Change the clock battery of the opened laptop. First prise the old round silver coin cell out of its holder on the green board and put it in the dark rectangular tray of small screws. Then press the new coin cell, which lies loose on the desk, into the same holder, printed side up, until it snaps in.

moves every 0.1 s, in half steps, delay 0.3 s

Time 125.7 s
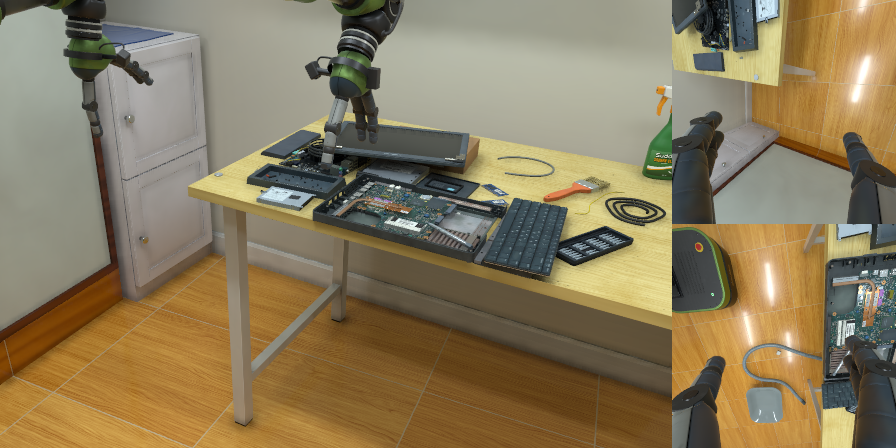C527 R512589494500600500546500589126t500425646i512574647m488574647e479502440 L404588544522588542459548422126t500575645i512426647m488426647e358532457

R498496496 L499498498
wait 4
R496498495
hold
hold
hold
R499498498502502499500t500501500i500499500m500499500
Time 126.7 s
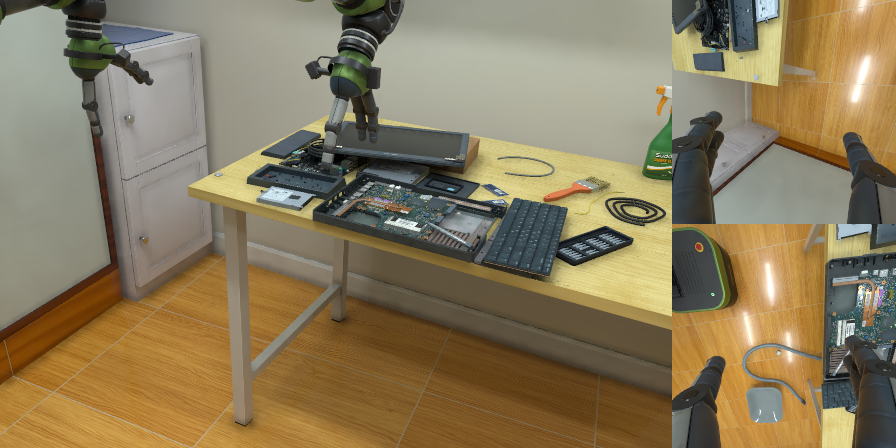C527 R513588494500600500546500589126t500425646i512574647m488574647e479502440 L404588544522588542459548422126t500575645i512426647m488426647e358532457

R508510503507514491500t500509500i500491500m500491500
R518522512515530483500t500512500i500488500m500488500
R529534518521548477500t500511500i500489500m500489500
R537542522526562472500t500510499i500490499m500490499
R539542521529572471500t500511500i500489500m500489500
R537538517530578473500t500511500i500489500m500489500
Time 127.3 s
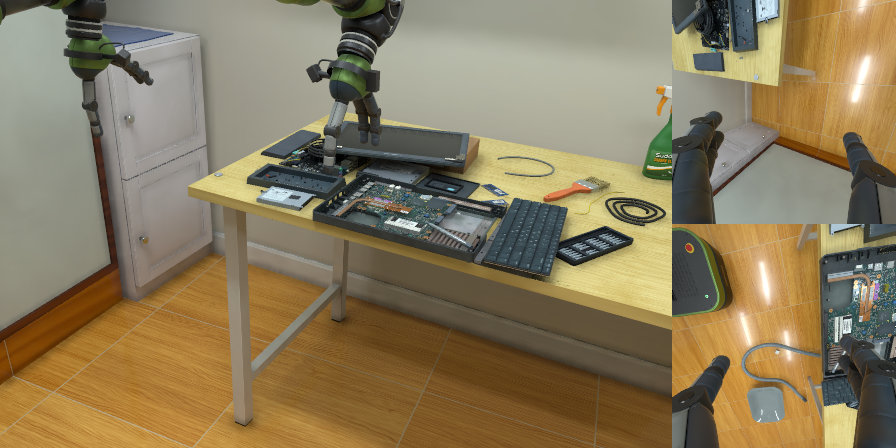C527 R514590495504600503552495585115t500433646i512565647m488565647e478504439 L404588544522588542459548422126t500575645i512426647m488426647e358532457

R533532512528582478500t500512500i500488500m500488500
R529528508528584484500t500511497i500489496m500489496
R525526503528584489500t500511492i500489491m500489491
R521524498527584493500t500513486i500487485m500487485
R516522496527584498500t500512487i500488488m500488488
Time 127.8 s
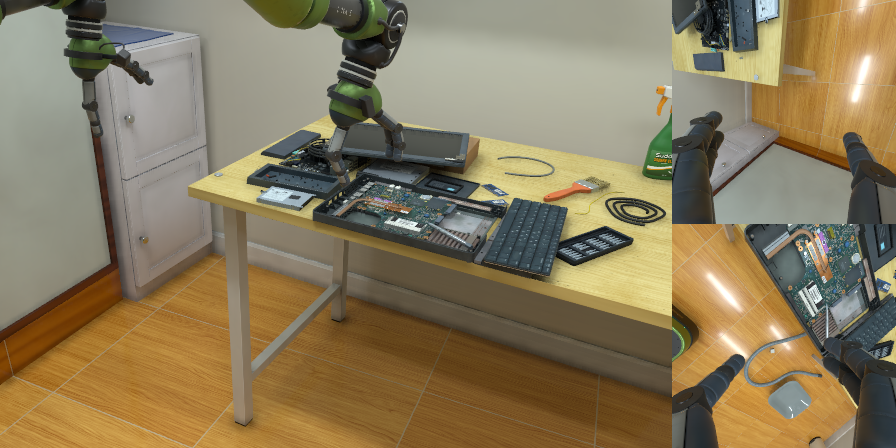C527 R523600500530594513586467540079t500451646i512547647m488547647e477512431 L404588544522588542459548422126t500575645i512426647m488426647e358532457

R510520494527584502500t500511491i500489492m500489492
R505518491526584507500t500510496i500490497m500490497
R503518490526584511500t500509499i500494499m500494499
R499516492526582515500t500506500i500495500m500495500
R494516491527582519500t500505500i500495500m500495500
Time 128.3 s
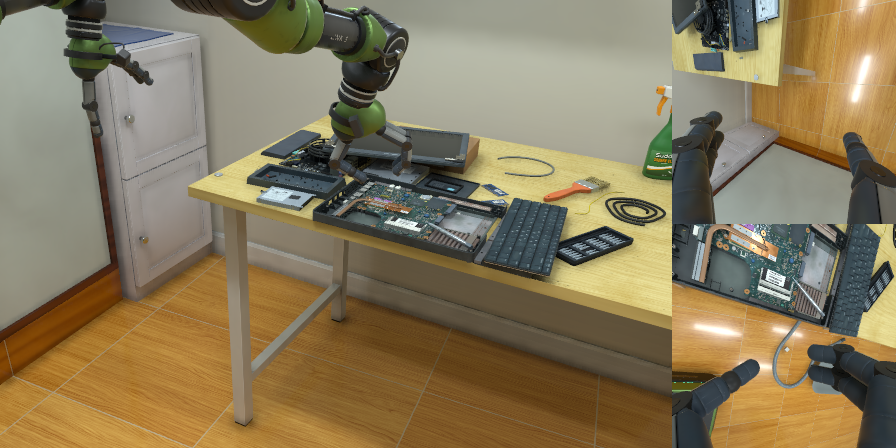C527 R528605500540591508590463476041t500470630i512528631m488528631e474518424 L404588544522588542459548422126t500575645i512426647m488426647e358532457

R491514493528580521500t500503498i500498499m500498499
R489512494529580525500t500508496i500494498m500494498
R488508496528578527500t500503499i500498499m500498499
R487504499530576531500t500505498i500496499m500496499
R486502503531576533500t500497502i500500501m500500501
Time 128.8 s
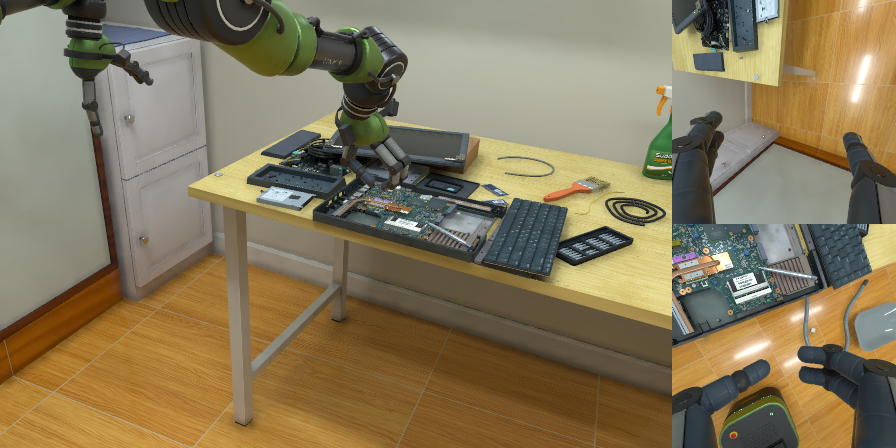C527 R527608499533594503565480427026t500478629i512521631m488521631e472522419 L404588544522588542459548422126t500575645i512426647m488426647e358532457

R487500505532574532500
R489498505529564529500
R491496504526552526500
R493494505519538520500
R494494502515528516500
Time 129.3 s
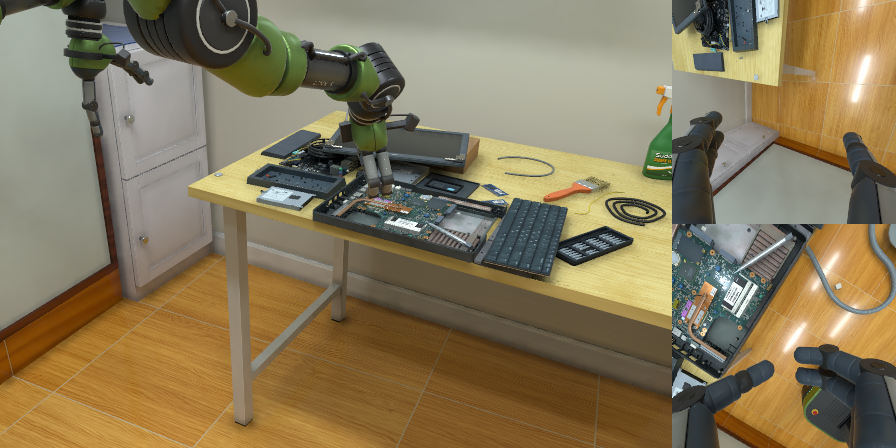C527 R524610499514598510516508402020t500481628i512518630m488518630e469526412 L404588544522588542459548422126t500575645i512426647m488426647e358532457

R496496502
R497496499506508504500
hold
hold
hold
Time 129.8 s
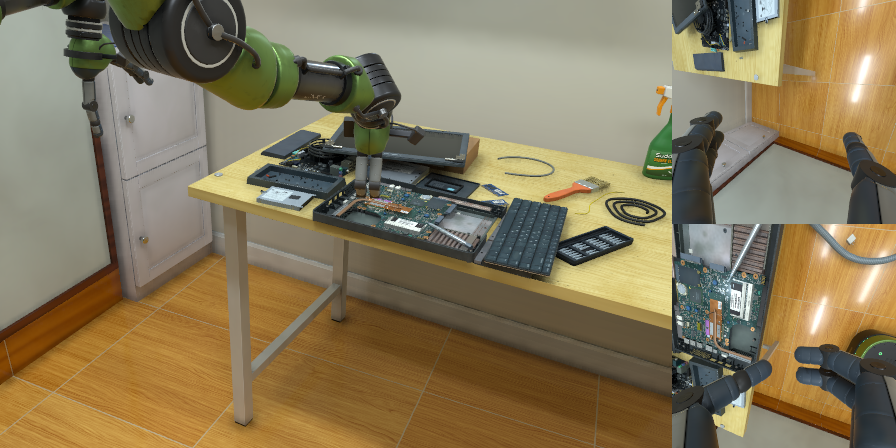C527 R523609501504598522485522404022t500480629i512518630m488518630e467529408 L404588544522588542459548422126t500575645i512426647m488426647e358532457

hold
hold
R497498497
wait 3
R499496498
L497500499
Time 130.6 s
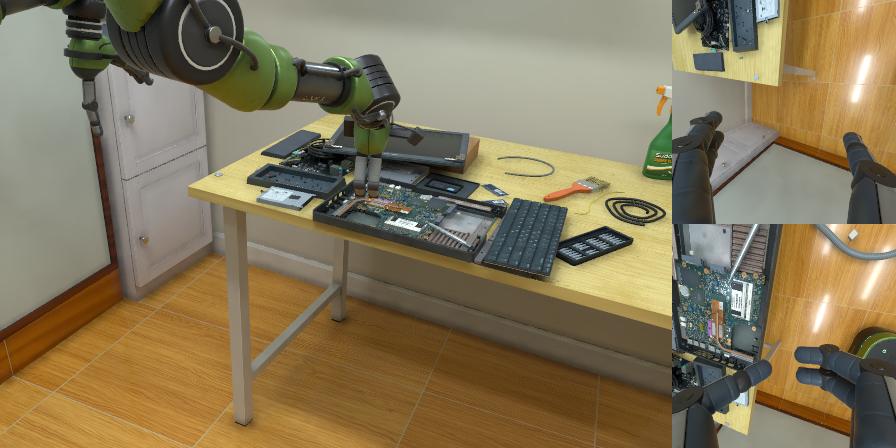C527 R523609501504597523484523404022t500480629i512518630m488518630e466529408 L404588544522588542459548422126t500575645i512426647m488426647e358532457

L497502499
Re501506502 L497506499e502506504
L499508498e502510504
L499512498e502514504
L499512498e502514504
Re497520499 L499516498e502518504
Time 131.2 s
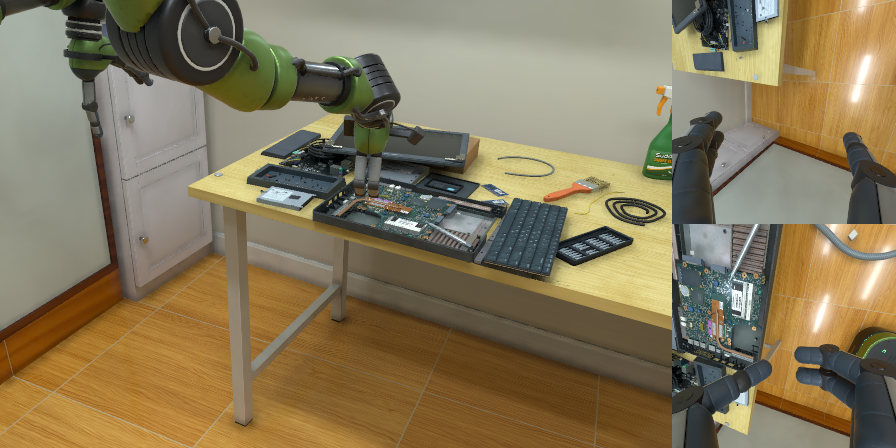C527 R523609501504597523484523404022t500480629i512518630m488518630e466529408 L403589544522588542459548422126t500575645i512426647m488426647e358532457

Re497522499 L499520498e501520502
R497496499e497526497 L499524498e501524502
Re497530497 L499526498e501526502
Re497532497 L499528498e502530504
Re497536497 L497530499e502532504
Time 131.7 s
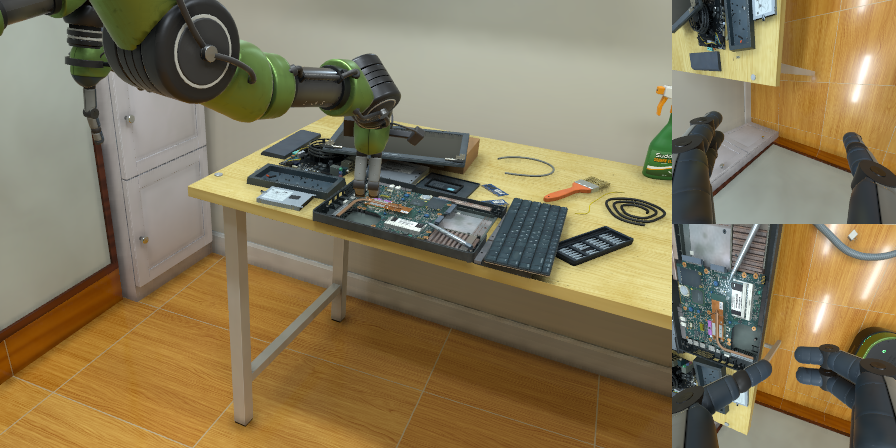C527 R523609501504597523484523404022t500480629i512518630m488518630e465534407 L404592544522588542459548422126t500575645i512426647m488426647e358536457

Re497538497 L497534499e502536504
Re497540499 L497536499e501538502
Re499542498 L499540498e501540502
Re500544500 L499542498e501542502
Re500546500 L499544498e501544502
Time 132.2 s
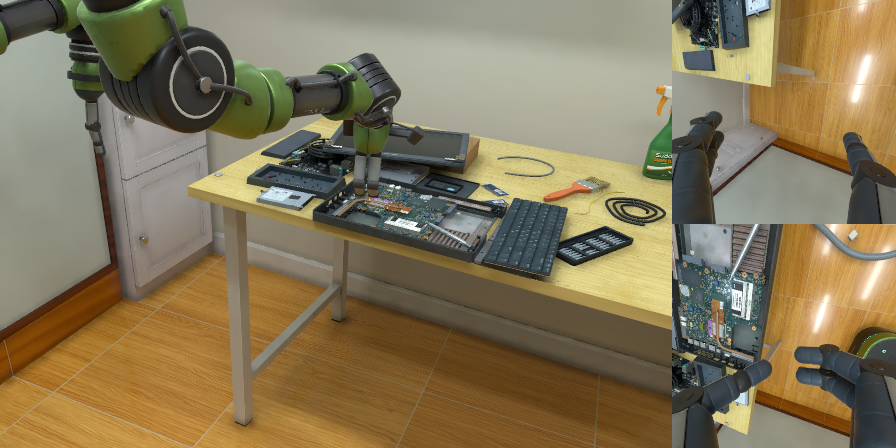C527 R523609501504597523484523404022t500480629i512518630m488518630e464543405 L403600544522588542459548422126t500575645i512426647m488426647e358544457

Re500548500 L499544498e501546502
Re501550502 L499546498e501548502
Re501550502 L499548498e501550502
Re502550504 L499552498e501550502
Re504550505 L497554499e501550502
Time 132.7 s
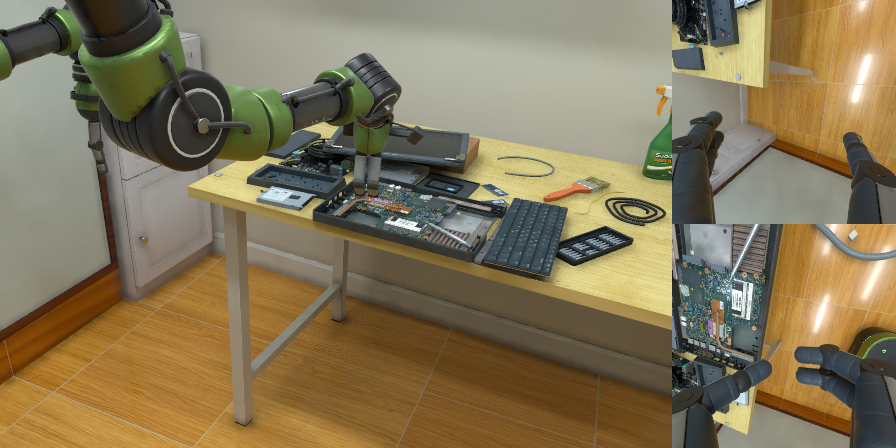C527 R523609501504597523484523404022t500480629i512518630m488518630e463553404 L404609544522588542459548422126t500575645i512426647m488426647e358554457

Re504550505 L497554499e501550502
Re505550507 L497554499e501552502
Re506550509 L499556498e501552502
Re506550509 L499558498e501552502
Re506548510 L499558498e502552504
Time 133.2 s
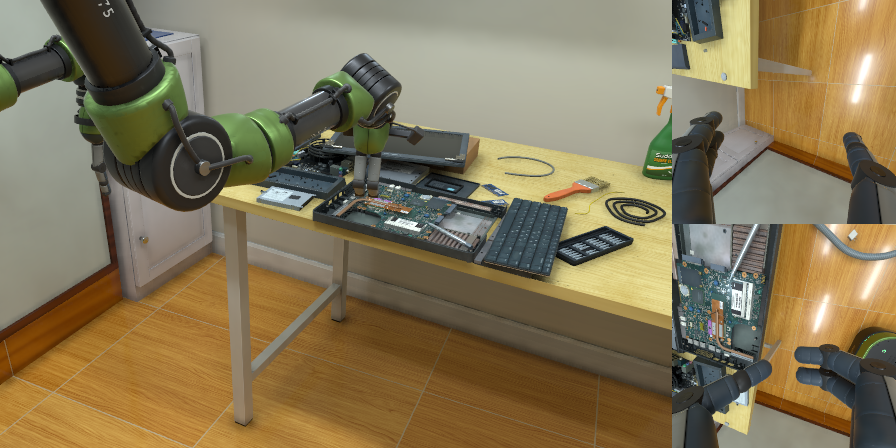C527 R523609501504597523484523404022t500480629i512518630m488518630e463562404 L403619544522588542459548422126t500575645i512426647m488426647e358563457

Re508548510 L499554498e502552504
Re509548511 L499552498e502552504
Re509546511 L499552498e502552504
Re510546513 L499550498e502552504
Re510546513 L499552498e502552504
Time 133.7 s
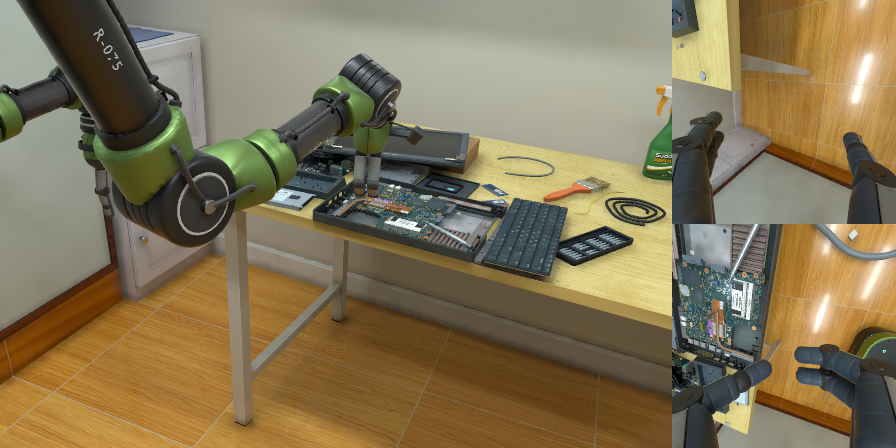C527 R523609501504597523484523404022t500480629i512518630m488518630e463573405 L403632544522588542459548422126t500575645i512426647m488426647e358574457

R499498498e510546515 L499552498e502552504
Re512544514 L499552498e502552504
Re513544516 L497550499e502552504
Re513544516 L497550499e502552504
Re514542518 L497552499e502552504
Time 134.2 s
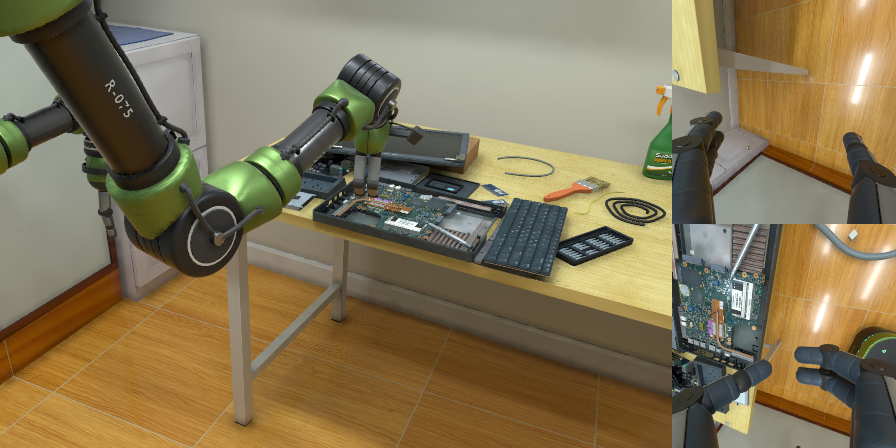C527 R523609501504597523484523404022t500480629i512518630m488518630e465585407 L404644544522588542459548422126t500575645i512426647m488426647e358587457

Re514542518 L500552500e502552504
Re514542518 L500552500e502552504
Re515540520 L500552500e502552504
Re515540520 L499552498e501552502
Re515538520 L499550498e501552502
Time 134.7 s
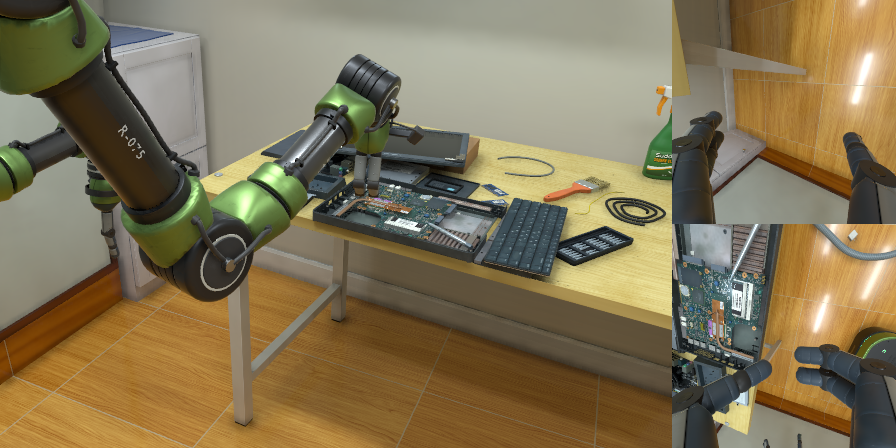C527 R523609501504597523484523404022t500480629i512518630m488518630e467592409 L403654544522588542459548422126t500575645i512426647m488426647e358596457

Re515538522 L499550498e501552502
Re515538522 L499548498e501552502
Re517536521 L499548498e501552502
Re517536521 L499546498e501552502
Re518536523 L499544498e501552502
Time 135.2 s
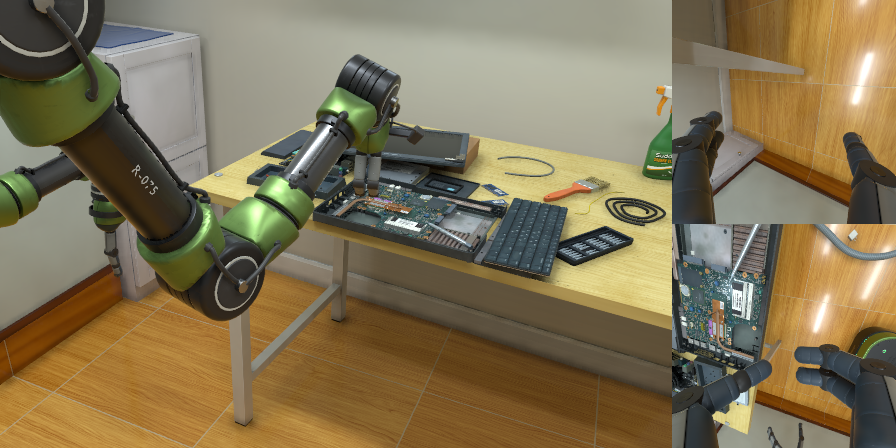C527 R523609501504597523484523404022t500480629i512518630m488518630e471603413 L403667544522588542459548422126t500575645i512426647m488426647e358610457

Re517532521 L497540499e501550502
Re515528520 L497538499e502544504
Re514524518 L497536499e502538504
R499500498e511522517 L499534498e502534504
Re510520515 L500532500e502532504
